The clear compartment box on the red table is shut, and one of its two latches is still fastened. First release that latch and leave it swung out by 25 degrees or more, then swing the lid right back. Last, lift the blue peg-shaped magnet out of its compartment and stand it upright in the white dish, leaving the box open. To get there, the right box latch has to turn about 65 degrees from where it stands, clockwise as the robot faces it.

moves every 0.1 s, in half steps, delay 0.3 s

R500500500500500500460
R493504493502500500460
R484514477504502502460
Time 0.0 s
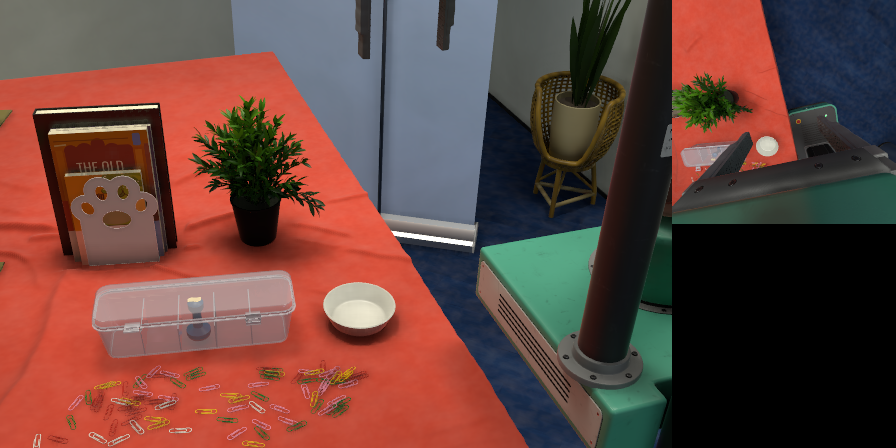C533 R526609532500600500596500528110e591536466

R470526457506502501460
R458538437508504501460
R447544426510504501460
R443548421510504503460
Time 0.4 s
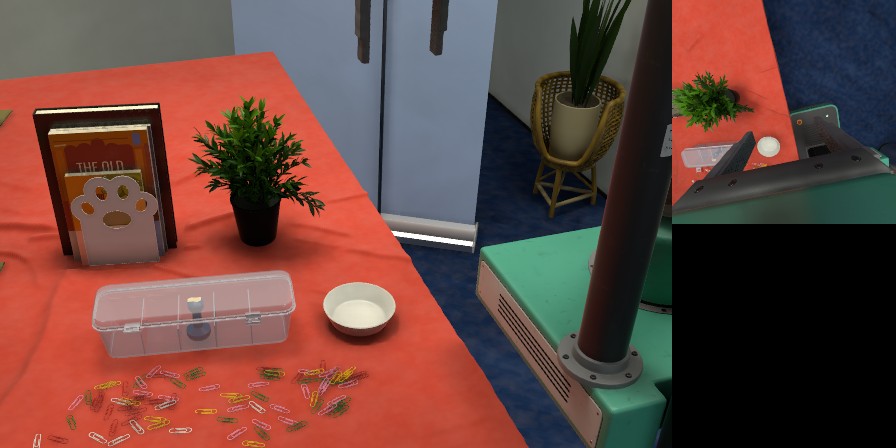C533 R523612528499600502596500527091e592536464

R443550419510504503461
R442550417510504505500
R440552417510504503500
R443552419510504503500
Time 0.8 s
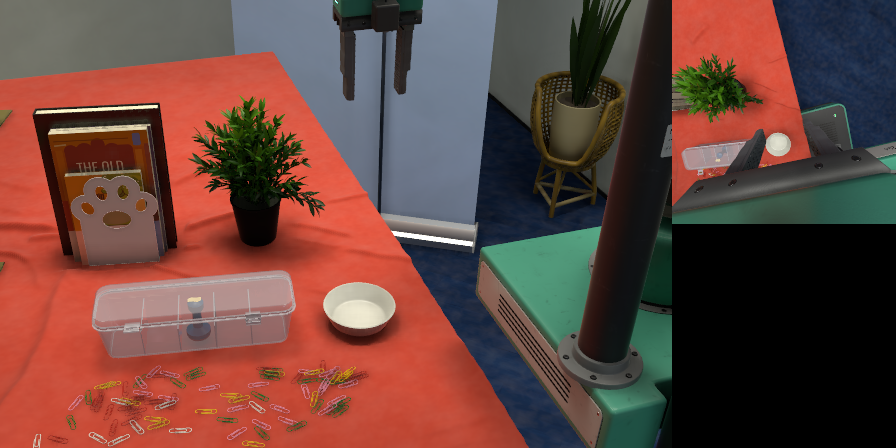C533 R512621513499600510597499524055e591536461

R443556421510504503500
R445558421509504505500
R445560421509504505500
R445562423508504503500
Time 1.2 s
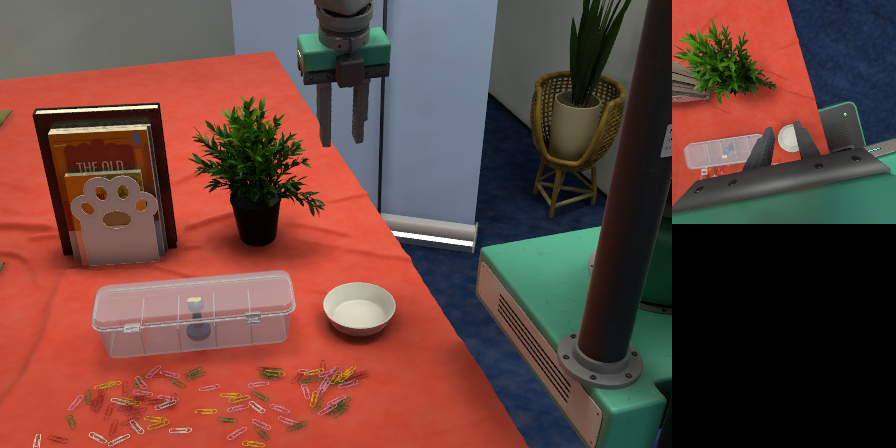C533 R500632496498598518598498521034e586537459

R445566425508504503500
R445570427508504503500
R449570428508504503500
R449572428508502503500
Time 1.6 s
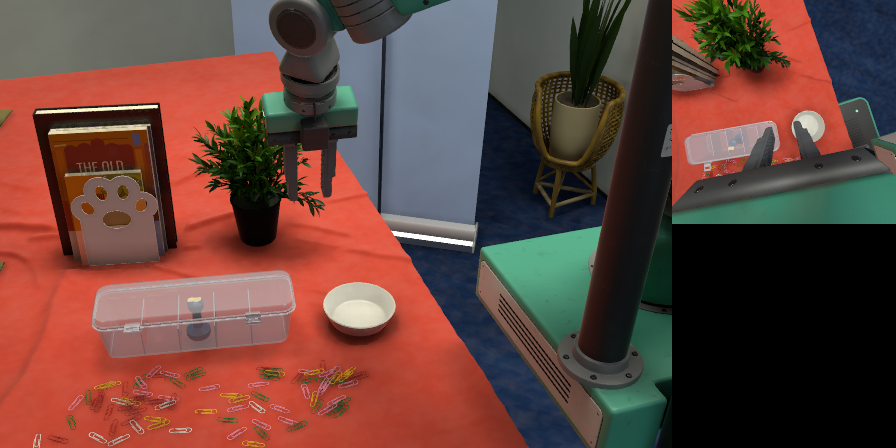C533 R489644481497597524598499518034e574541456

R450570432508502503500
R452566438508502503500
R463552449506502503500
R475536464
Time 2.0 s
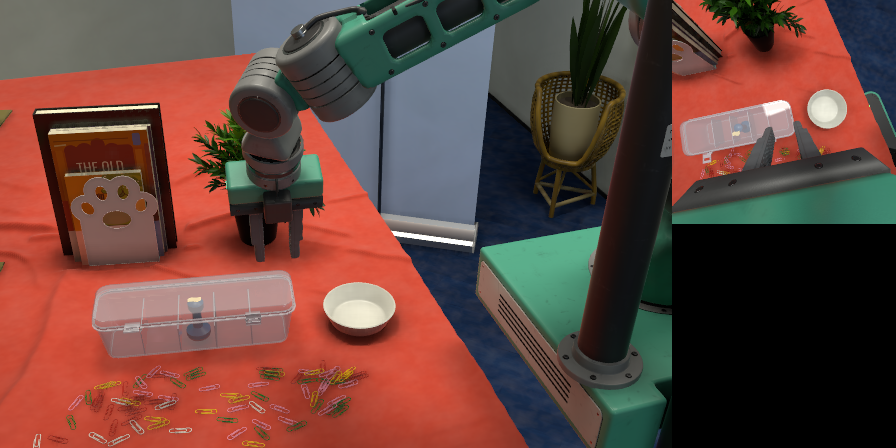C533 R479658466496595531599499515034e560549449

R484520479
R493510493500500502500
R498504498
hold
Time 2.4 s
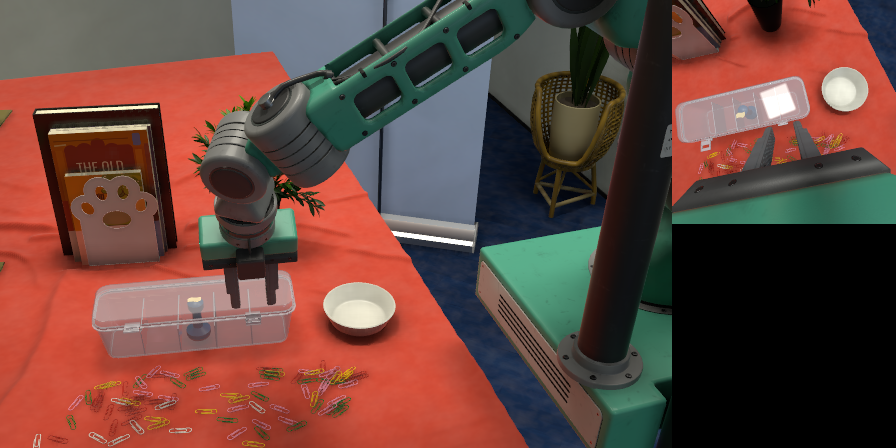C533 R473666458496594534599499514034e553555444

hold
R500500500
hold
hold
R500514498
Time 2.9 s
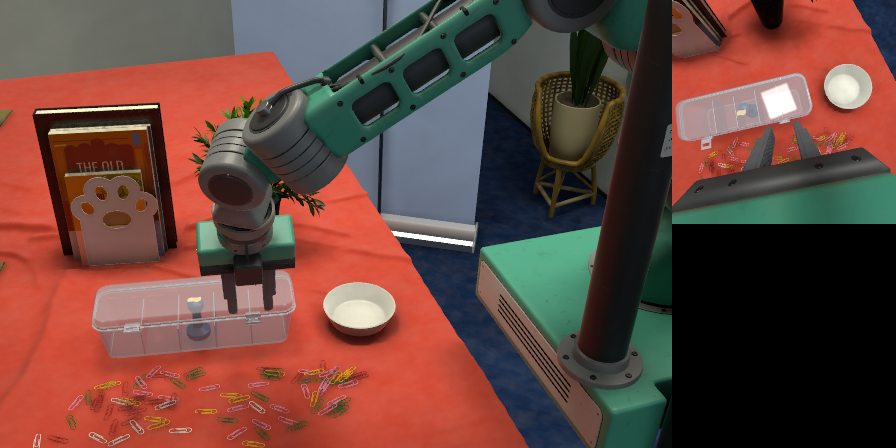C533 R473667458495594534599500514034e553556444

R502530498
R504544498
R504548500
R502544504
R501534508
R499520512
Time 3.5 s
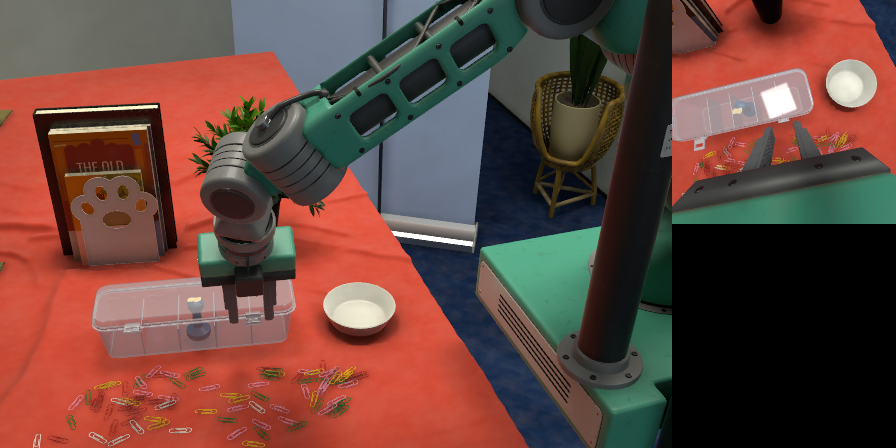C533 R473673458495594534599500514034e550558443

R497510514
hold
hold
hold
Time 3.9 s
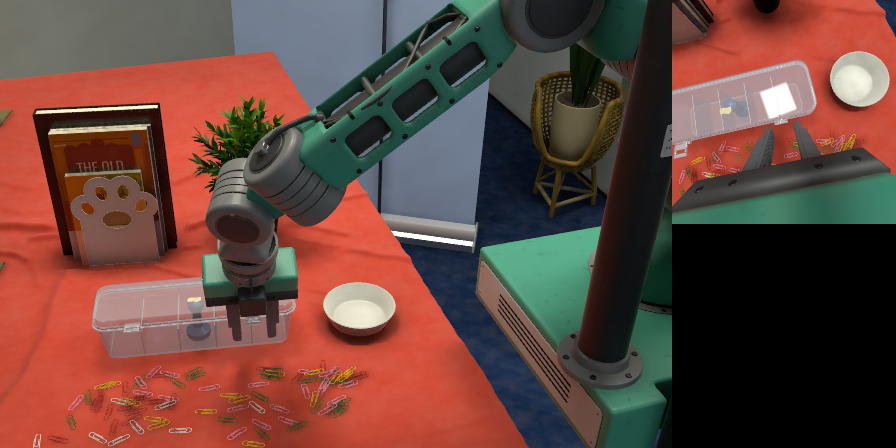C533 R473679459495594534599500514034e549560444

R502500500500500500493
hold
R500500500
R500500500500500500493
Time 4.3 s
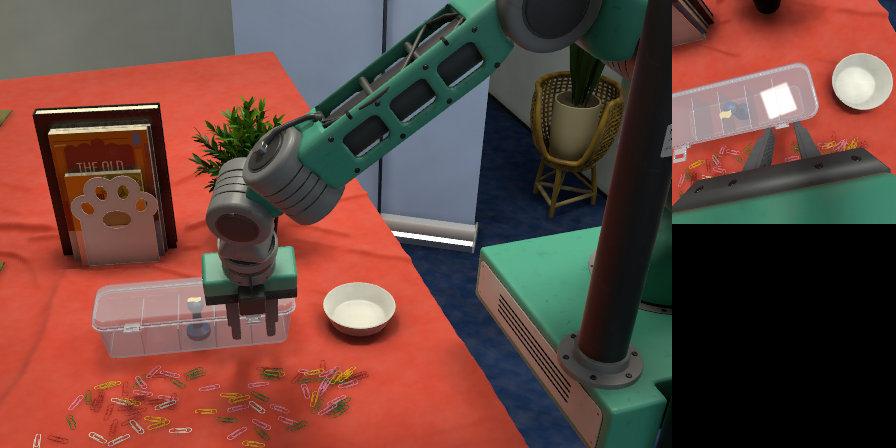C533 R473680460495594534599500514034e549560444

R500500500500500500493
R500500500500500500493
R500500500500500500493
hold
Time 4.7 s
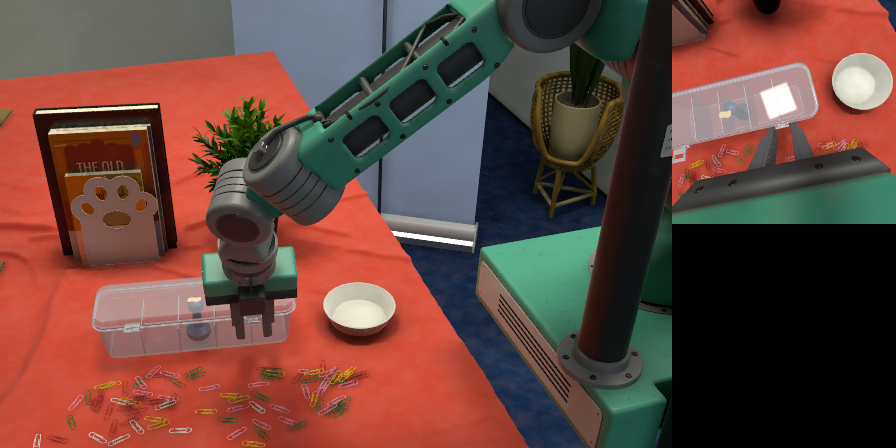C533 R473680460495594534599500514020e549560444

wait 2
R500498498490500499500
R500498496480500498500
R502498496474500496500
R502498496474500496500
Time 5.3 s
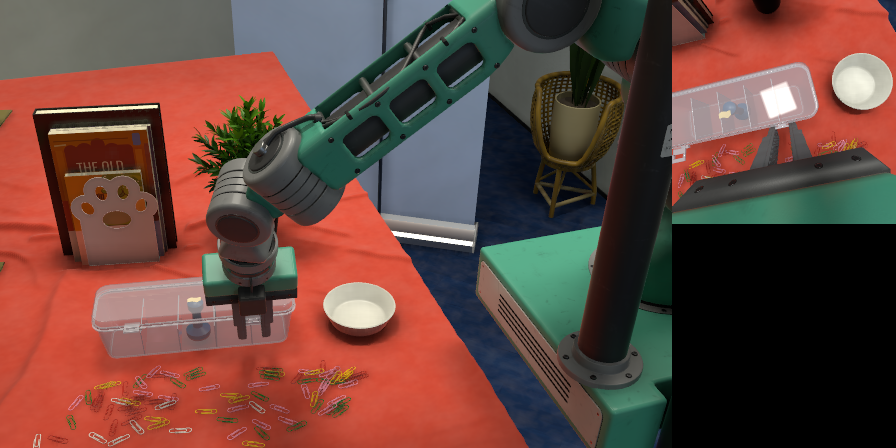C533 R473680460496595532599500514020e549560445

R502496496474502496500
R502498496472502497500
R500498496472502497500
R500498496472500497500
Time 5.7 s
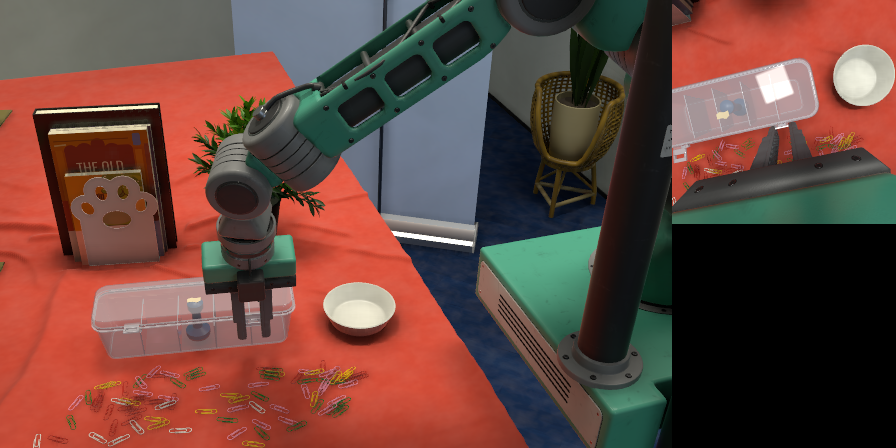C533 R473679459498599515599500514020e550558451

R500496496471500495500
R502496496471500495500
R502496496472500497500
R500496496472500497500
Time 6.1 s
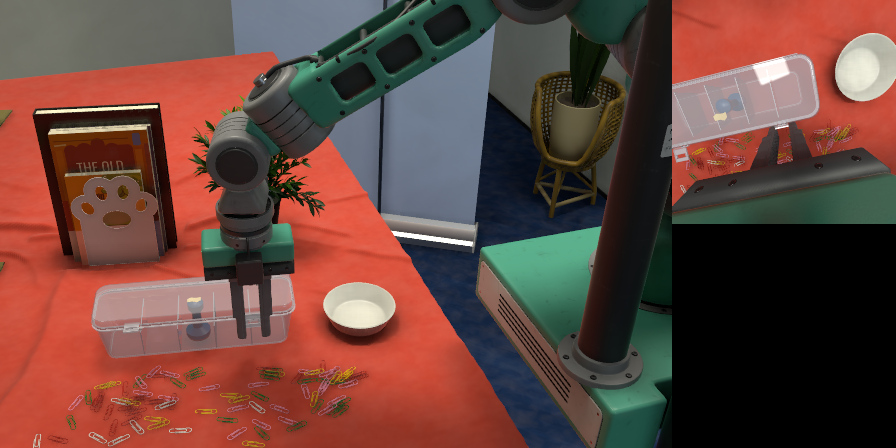C533 R473679458500600496599500514020e550558458

R500496496472500497500
R500498498472500497500
R502496498471502495500
R500496498471502495500
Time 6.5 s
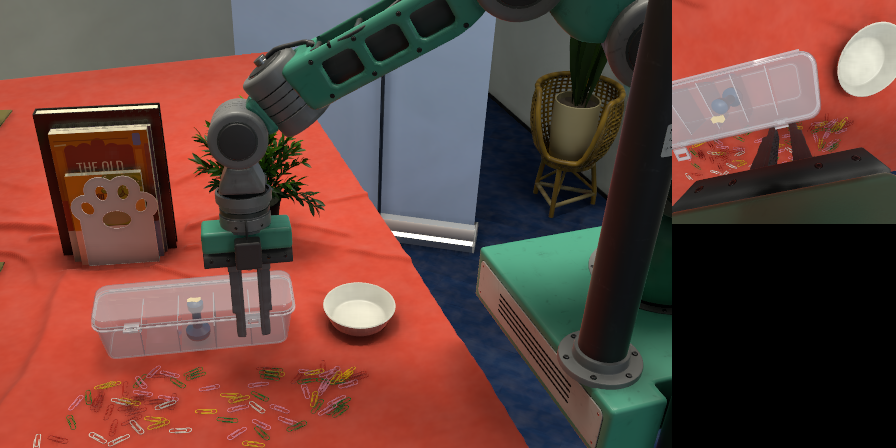C533 R473678457503597478599500515020e548560465

R502496498471500495500
R500496498474500496500
R500496498476500496500
R500498498480502498500
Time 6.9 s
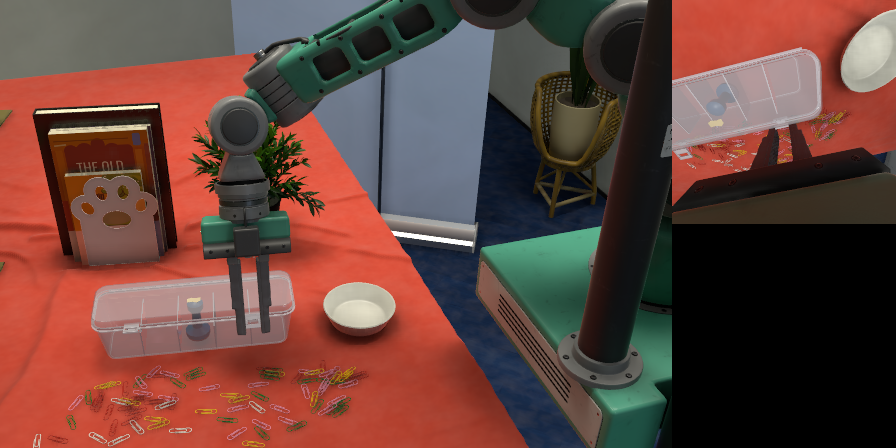C533 R473677457506591460599500514020e544566474

R502498500
R502500500494500499500
hold
hold
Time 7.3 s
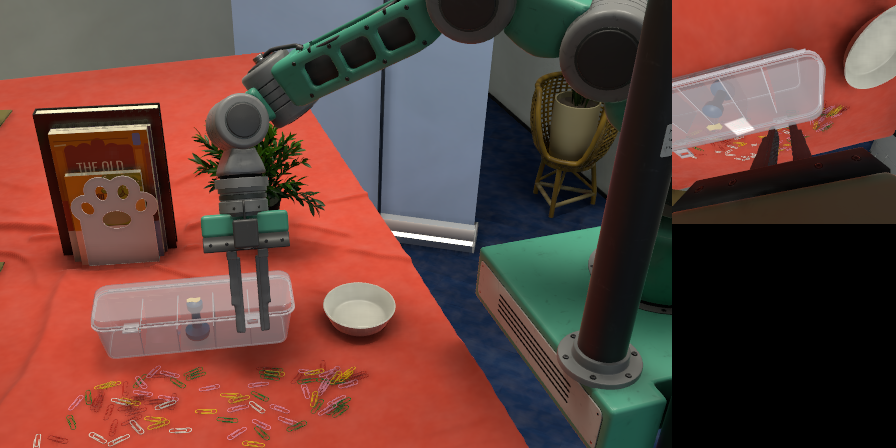C533 R473676456507585448599500514020e541572480

R500500500
R500500500500500500516
hold
hold
hold
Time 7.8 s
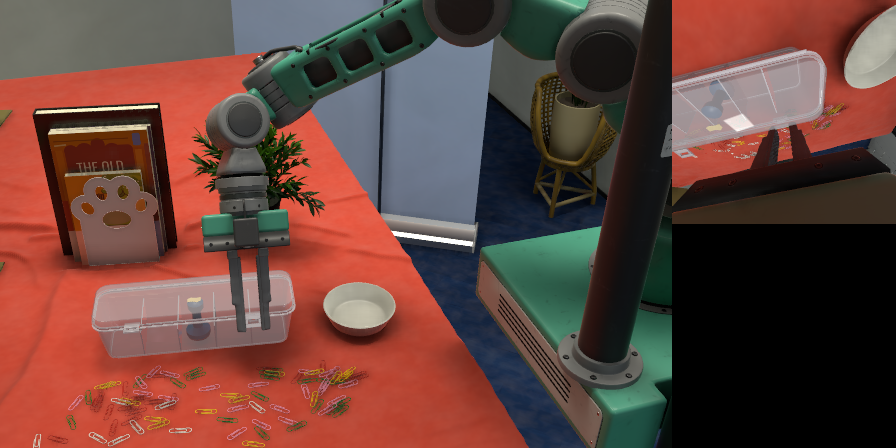C533 R473676456508585447599500514020e540572480

hold
hold
R500490498504500502540
R502474496508498503540
